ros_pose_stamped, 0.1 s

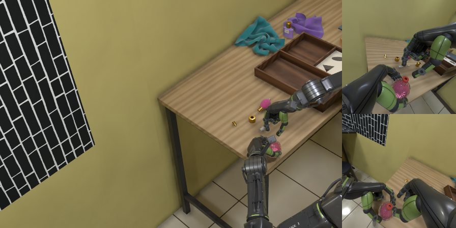R 493 13 101, -5 31 -95, 99 15 0, 16, tips 15 25 124, 15 68 126, 6 44 74, -10 40 66, -22 39 60. L 478 34 35, -13 -78 -62, -99 17 0, 49, tips 15 -14 124, 24 -77 125, 6 -80 125, -10 -43 56, -22 -42 51. Base. Camera -341 1044 1484, 59 -42 -69, -66 -74 -12
right_pose: {position: {x: 0.4933, y: 0.0132, z: 0.1009}, orientation: {x: -0.645, y: -0.748, z: -0.102, w: 0.121}}
right_gripper: {position: 0.0160}
right_thumb: {thumb_x: 0.0148, thumb_y: 0.0252, thumb_z: 0.1244}
right_index: {index_x: 0.0152, index_y: 0.0684, index_z: 0.1256}
right_middle: {middle_x: 0.0062, middle_y: 0.0440, middle_z: 0.0742}
right_ring: {ring_x: -0.0101, ring_y: 0.0402, ring_z: 0.0659}
right_little: {little_x: -0.0215, little_y: 0.0385, little_z: 0.0595}
left_pose: {position: {x: 0.4784, y: 0.0336, z: 0.0347}, orientation: {x: 0.580, y: -0.687, z: 0.283, w: 0.334}}
left_gripper: {position: 0.0492}
left_thumb: {thumb_x: 0.0150, thumb_y: -0.0144, thumb_z: 0.1242}
left_index: {index_x: 0.0235, index_y: -0.0775, index_z: 0.1254}
left_middle: {middle_x: 0.0060, middle_y: -0.0797, middle_z: 0.1255}
left_ring: {ring_x: -0.0097, ring_y: -0.0431, ring_z: 0.0557}
left_little: {little_x: -0.0218, little_y: -0.0416, little_z: 0.0510}
base: {forward: 0.0000, left: 0.0000, turn_left: 0.000}

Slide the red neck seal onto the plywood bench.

right_pose: {position: {x: 0.4801, y: 0.0206, z: 0.1007}, orientation: {x: -0.645, y: -0.748, z: -0.102, w: 0.121}}
right_thumb: {thumb_x: 0.0150, thumb_y: 0.0250, thumb_z: 0.1244}
right_index: {index_x: 0.0148, index_y: 0.0685, index_z: 0.1255}
right_middle: {middle_x: 0.0061, middle_y: 0.0441, middle_z: 0.0744}
right_little: {little_x: -0.0213, little_y: 0.0386, little_z: 0.0597}
left_pose: {position: {x: 0.4784, y: 0.0334, z: 0.0348}, orientation: {x: 0.580, y: -0.687, z: 0.283, w: 0.334}}
left_gripper: {position: 0.0344}
left_thumb: {thumb_x: 0.0174, thumb_y: -0.0425, thumb_z: 0.1181}
left_index: {index_x: 0.0221, index_y: -0.0644, index_z: 0.1234}
left_middle: {middle_x: 0.0057, middle_y: -0.0657, middle_z: 0.1222}
left_ring: {ring_x: -0.0098, ring_y: -0.0434, ring_z: 0.0556}
left_little: {little_x: -0.0211, little_y: -0.0408, little_z: 0.0517}
base: {forward: -0.0002, left: -0.0002, turn_left: 0.000}
